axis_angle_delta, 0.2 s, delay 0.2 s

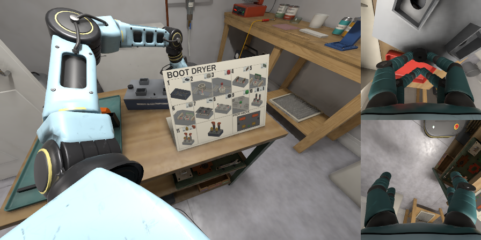R 382 -260 184, 0 0 -100, 0 100 0, 112, tips 19 -66 131, 19 66 131, -19 66 131, -19 -66 131. L 558 442 97, 25 -5 -97, 19 98 0, 22, tips 18 17 130, 19 -20 131, -19 -6 129, -19 5 129. Base. Head 42 48. Camera 112 53 471, 49 45 -75, 67 -74 0

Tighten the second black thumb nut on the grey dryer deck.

right position: 0.0 0.0 0.0
left position: -0.3 -0.5 0.0; rotation: 0.00 -0.01 -1.00 20.5; gripper: 0.7; thumb: 0.0 -1.1 -0.4; index: 0.0 2.0 -0.8; middle: 0.0 1.4 -0.7; ring: 0.0 -1.4 -0.8
base: 0.0 0.0 0.0
